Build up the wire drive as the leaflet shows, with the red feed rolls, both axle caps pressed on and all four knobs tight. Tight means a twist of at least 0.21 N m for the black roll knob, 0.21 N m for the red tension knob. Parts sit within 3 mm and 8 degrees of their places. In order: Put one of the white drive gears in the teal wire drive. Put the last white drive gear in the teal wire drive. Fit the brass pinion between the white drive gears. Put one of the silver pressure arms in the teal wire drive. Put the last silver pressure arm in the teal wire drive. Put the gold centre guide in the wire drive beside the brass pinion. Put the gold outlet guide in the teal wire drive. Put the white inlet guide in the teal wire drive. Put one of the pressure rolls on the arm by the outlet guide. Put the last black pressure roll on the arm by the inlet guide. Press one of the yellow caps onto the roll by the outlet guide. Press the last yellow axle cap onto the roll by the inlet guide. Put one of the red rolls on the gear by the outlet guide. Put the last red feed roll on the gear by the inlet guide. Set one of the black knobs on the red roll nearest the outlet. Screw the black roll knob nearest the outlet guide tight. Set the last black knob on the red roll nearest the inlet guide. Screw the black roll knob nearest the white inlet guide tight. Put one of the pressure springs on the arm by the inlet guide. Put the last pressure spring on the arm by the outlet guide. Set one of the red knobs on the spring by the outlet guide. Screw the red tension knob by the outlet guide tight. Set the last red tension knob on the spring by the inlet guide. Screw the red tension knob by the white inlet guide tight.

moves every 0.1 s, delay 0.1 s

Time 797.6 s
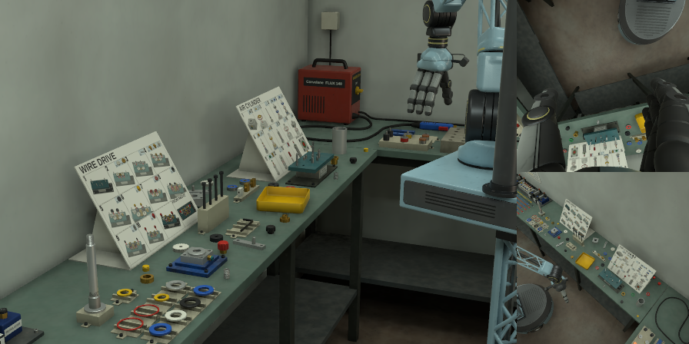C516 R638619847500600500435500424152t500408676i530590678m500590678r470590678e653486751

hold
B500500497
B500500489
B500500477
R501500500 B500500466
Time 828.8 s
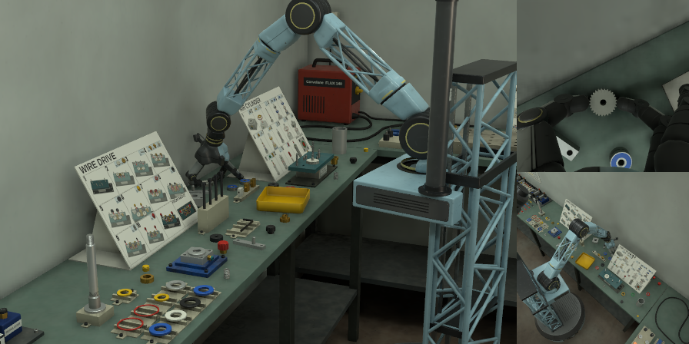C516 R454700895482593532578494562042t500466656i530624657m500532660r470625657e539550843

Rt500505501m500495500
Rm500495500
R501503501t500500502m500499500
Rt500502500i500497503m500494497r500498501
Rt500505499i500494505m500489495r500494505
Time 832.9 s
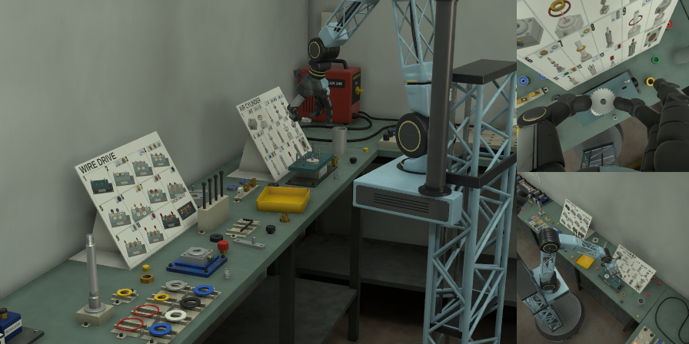C516 R544654923479593529579499561034t500470657i530594676m500527661r470594677e608512832

R528543508e500508532
R522536507e502508530
R514527504499500500500e499507523
R505518501
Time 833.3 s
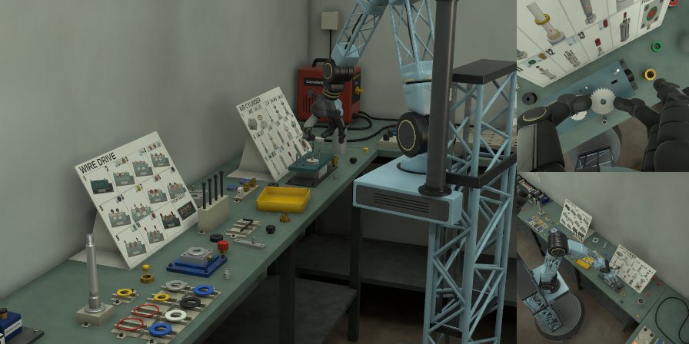C516 R554670926478593528580500561034t500470657i530594676m500527661r470594677e607516845

R500508500t500507497m500488495
Rt500504498i500499501m500492496
Rm500494497
hold
hold
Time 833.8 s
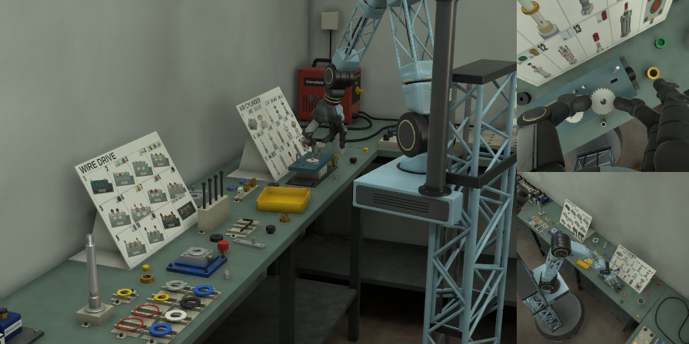C516 R554672926478593528580500561034t500470657i530594677m500527661r470594677e607516846

R500501499502501498500t500503499i500501499m500493497
R500501499503501496500
R499500498503501495500t500504499r500501500
R500500499503501495500t500503499e483500491
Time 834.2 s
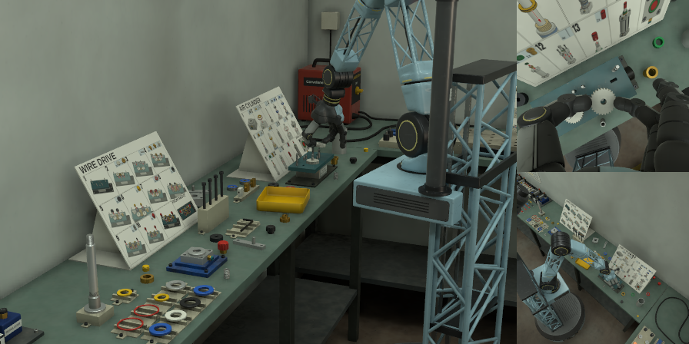C516 R554672926482593531580496560034t500470657i530594676m500527661r470594677e601516843

R499502499503501495500
R499503500503501495500
Rt500504499m500492497
Rm500493497
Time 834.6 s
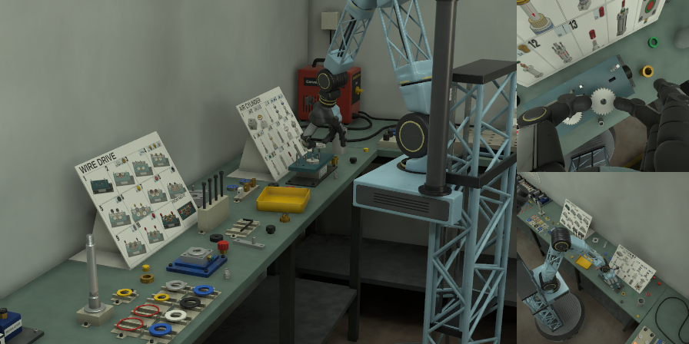C516 R554673926489593535580488559034t500470657i530595676m500527661r470595677e595517840

hold
hold
hold
hold
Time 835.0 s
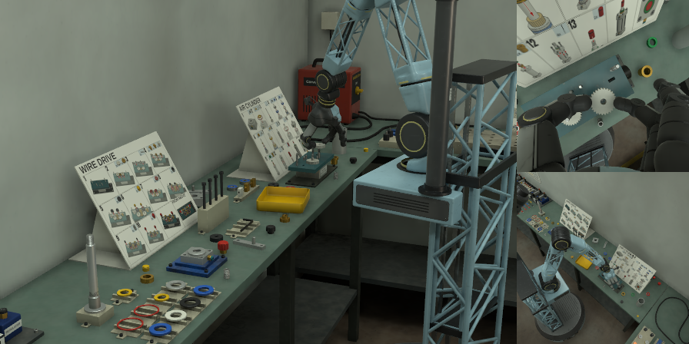C516 R554673926489593535580488558034t500470658i530595676m500527661r470595677e594517840

R500504500500501499500
R499508499500501498500
R499511499
R500512500
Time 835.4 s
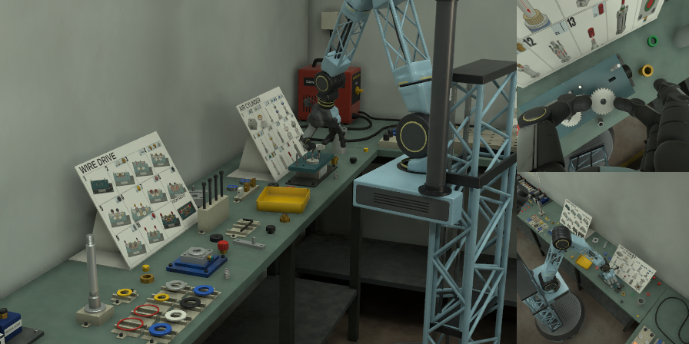C516 R553676926491593535580486558034t500470657i530595676m500528661r470595677e591518841

R501511500m500492497
R500507500t500503498m500493497
R500503500
hold
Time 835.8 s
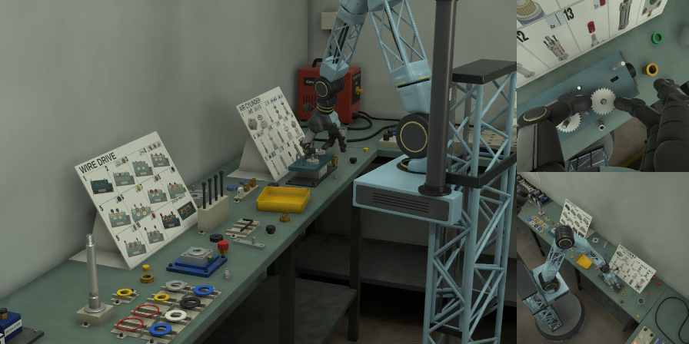C516 R554679926491593535581486558034t500471657i530595676m500528661r470595677e588519843

hold
hold
R500502499
R500504499
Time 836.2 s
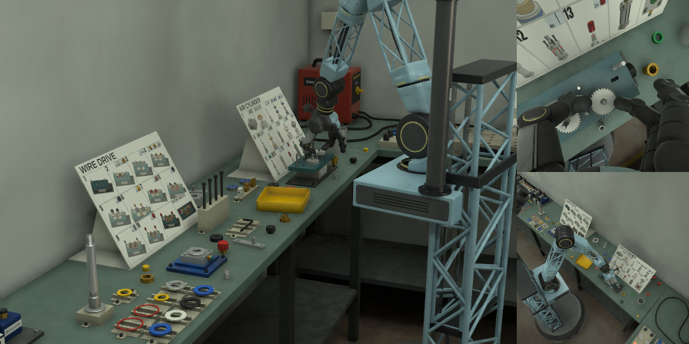C516 R554680926491593535581486558034t500471657i530595676m500528661r470595677e588519843

R500504500
R500504500m500494498
Rt500501500m500498500
Rt500499500m500501500
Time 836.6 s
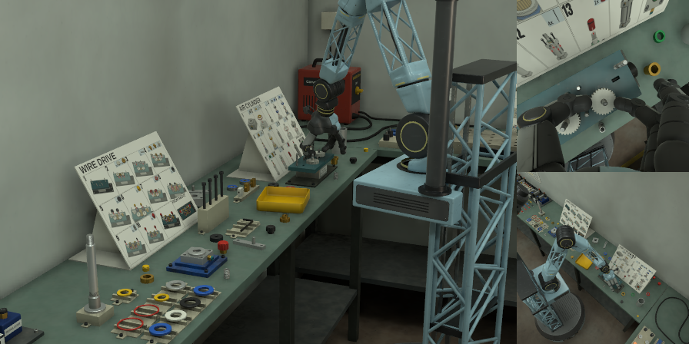C516 R554681926491593535580486558034t500471657i530595676m500528661r470595677e587520844

hold
Rt500498500m500502500
Rt500497500i500509496m500503499r500508496
Ri500519490r500517491
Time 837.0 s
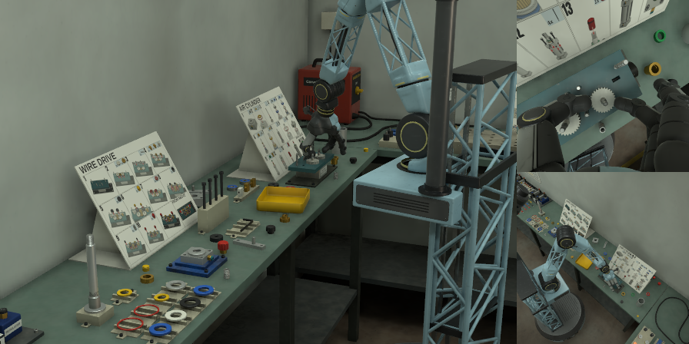C516 R554681926491593535580486558036t500470657i530595676m500529661r470595677e587520844

Rt500498501i500520489r500517490
R500499500i500517488r500514491
R500494500i500512491r500507495
R499487499500499500500t500503501i500510492m500498500r500514489e513495494
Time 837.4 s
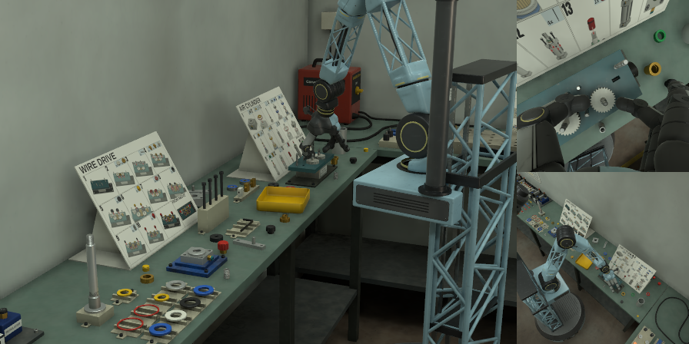C516 R554681926491593535580486558041t500467658i530616664m500531660r470612668e588520843

R499479496500497500500t500506500m500495500
R499475491499495500500m500495500
R494481478499491499500t500501500m500498500
R490490466499486498500t500501499i500500499m500497498r500499500
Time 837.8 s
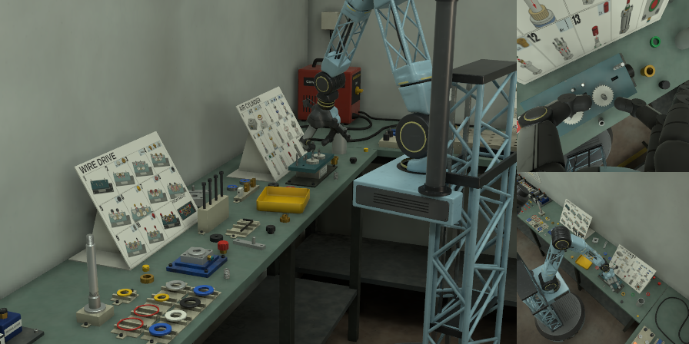C516 R553672923489593534577486562032t500472658i530624658m500527660r470624658e597515837

R488496456498479497500t500499500i500501499m500498500r500500499
R487497452497473496500t500499500m500499500r500501499
R486499448497471496500t500502499i500502498m500495499r500499501
R484500444497472496500t500501500i500503497m500499500r500501500
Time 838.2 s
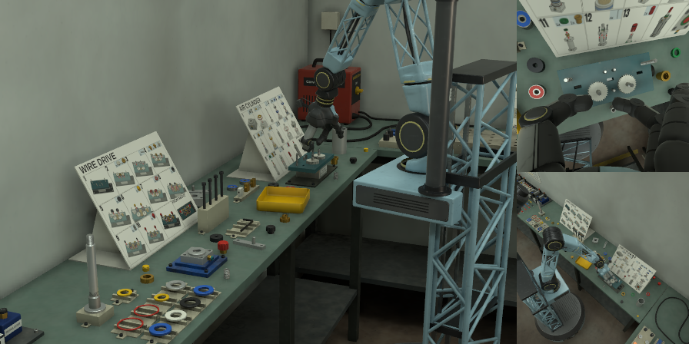C516 R547670903483595527551484585031t500471658i530622660m500525660r470624657e605512829

R484501442497472496500t500502499m500498499
R484501442497472496500t500501500i500505496m500501501r500501499
R483501443497472496500m500501501
R484500442497472496500
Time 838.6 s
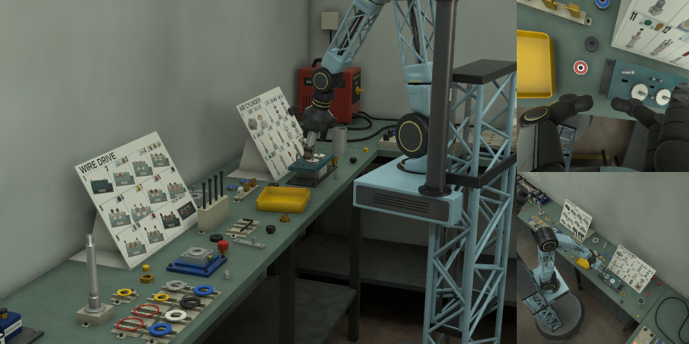C516 R541670878480597517510484598028t500473657i530623659m500523659r470624658e609510822

R483500443498473496500i500501499r500504497
R483501442500473496500
R483501442501472496500r500503497
R483500442501472496500
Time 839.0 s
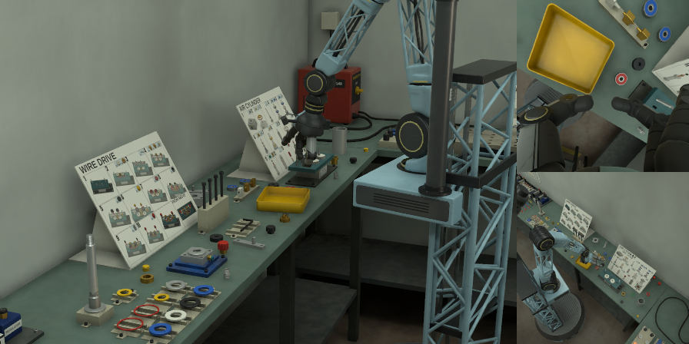C516 R535670856481598510473485595028t500473657i530625657m500524660r470624658e609510817

R483501442500472496500
R483502442500472496500
R484504445501471496500
R484507449501471496500
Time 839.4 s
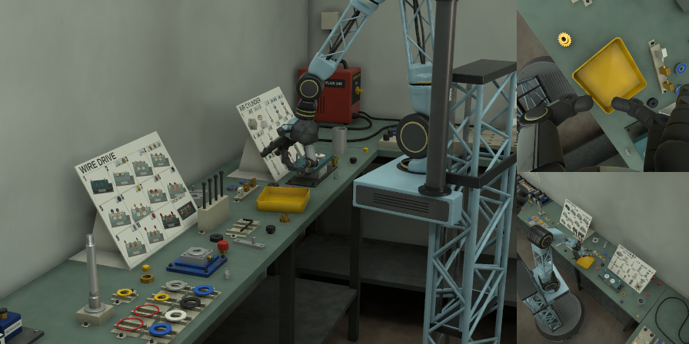C516 R527670827485599505431486571028t500473657i530625657m500524660r470625657e606510814

R486515453501474496500e470507515
R487522456501478498500e462510520
R489526464501481499500e458512518
R492527472501484499500
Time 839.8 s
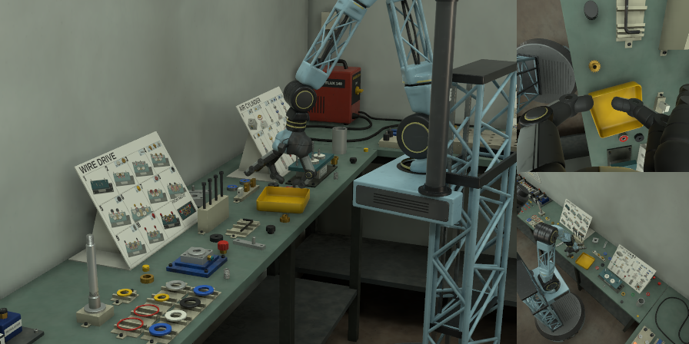C516 R521677807488599504409488540028t500473657i530625657m500524660r470625657e590514820

R496523484500490499500
R498516493
R500508499
R501503500
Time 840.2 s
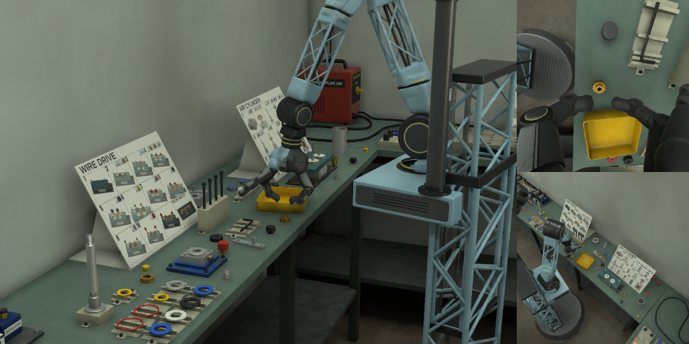C516 R520686801489599503405489528028t500473657i530625657m500524660r470625657e580517821

hold
hold
hold
R500504501
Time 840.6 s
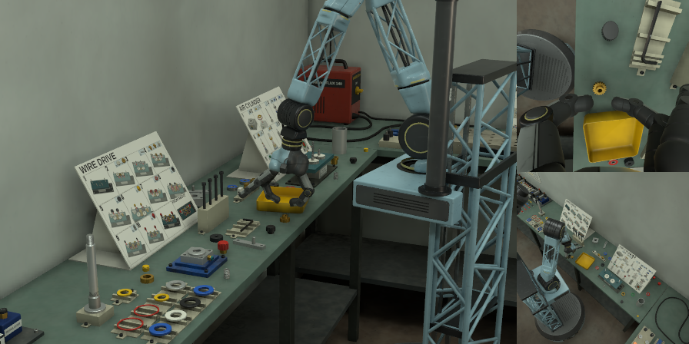C516 R520687801489599503405488529028t500473657i530625657m500524660r470625657e580517821

R501508501
R501513501
R501516501501500501500
R501516501
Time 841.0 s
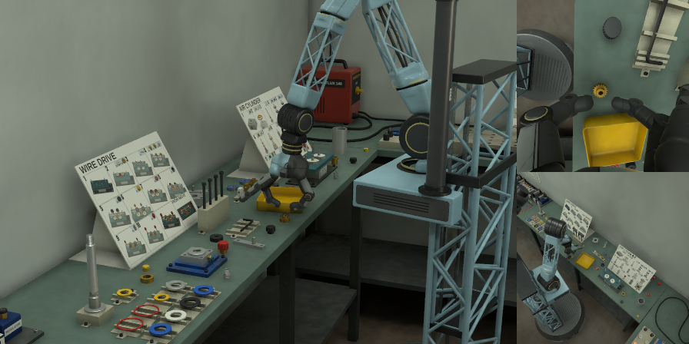C516 R520692802489599503405488529028t500473657i530625657m500524660r470625657e575519820

R501514500
R500511500
R500508500
R500504500
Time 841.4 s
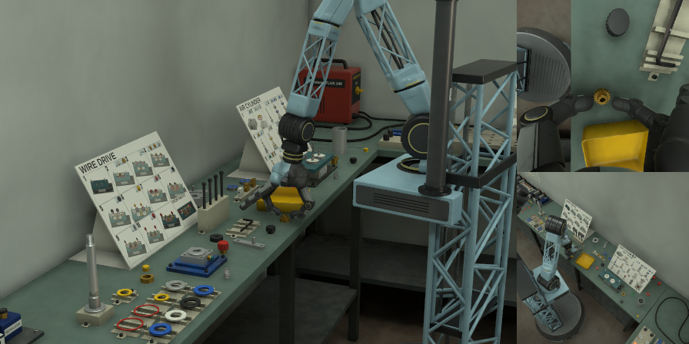C516 R520697802488599504405488529028t500473657i530625657m500524660r470625657e569521817

hold
hold
hold
Rt500504500m500497500
Rt500505500m500495500
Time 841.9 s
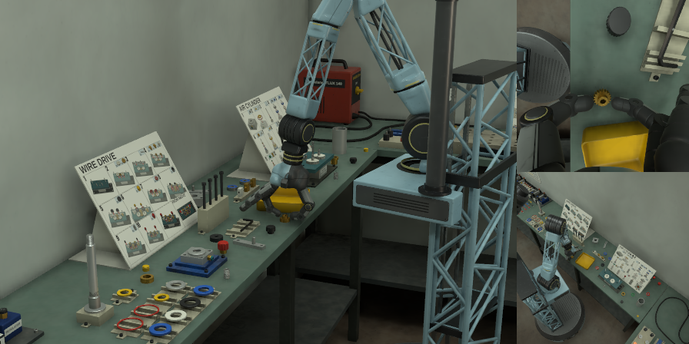C516 R520698802488599504405488529028t500473657i530625657m500524660r470625657e569522816

hold
Rt500504500m500495500
Rm500495500
Rt500498500m500499500
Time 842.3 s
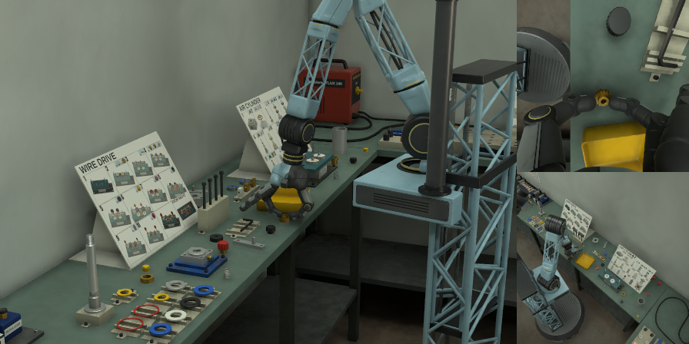C516 R520698802488599504405488529018t500477658i530625657m500519660r470625657e569522816

Rt500501498i500497502m500495497r500497503
Rt500504497i500493506m500490494r500493506
Rt500507496i500493506m500488493r500493506
Ri500492506m500490495r500492506
Rt500509496i500492506m500490496r500492506
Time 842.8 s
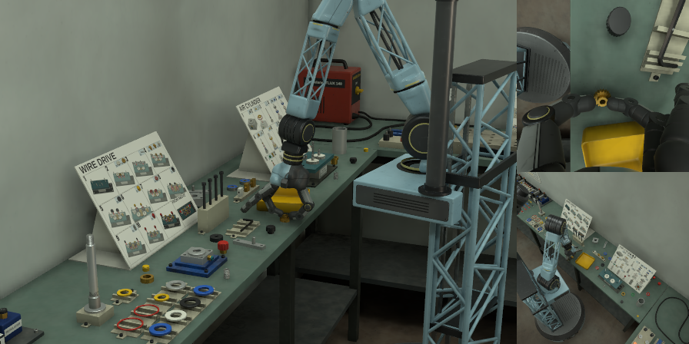C516 R520698802488599504405488529016t500477658i530619662m500516658r470619662e569522816

Ri500492506m500490497r500492506
Rt500510496i500492505r500492505
Ri500492505r500492505
Rt500509495i500492505r500492505
